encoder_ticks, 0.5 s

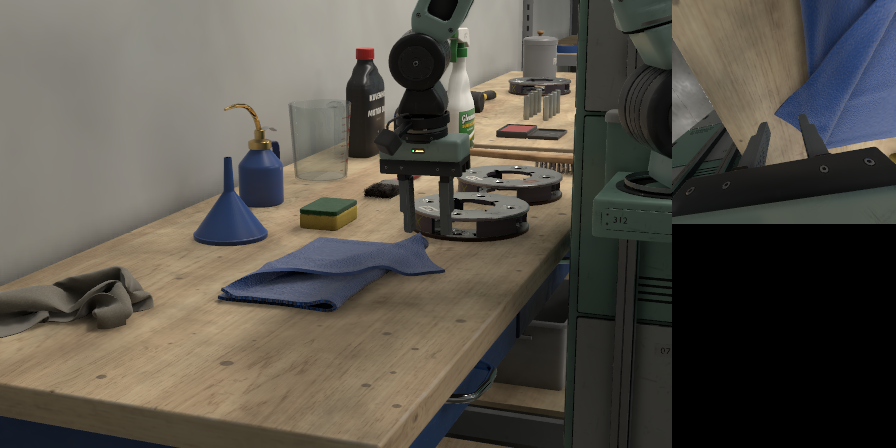R joints 61 17 -17 139 1 27 -79, 273 -429 71, -8 2 -100, -1 -100 -2, 40. Torso joints 711. Camera 1663 27 432, -89 -38 -24, -39 92 -2
2747,2245,1850,3626,2064,2354,1150,40,711

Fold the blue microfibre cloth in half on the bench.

2760,2254,1841,3670,2079,2293,1161,40,711
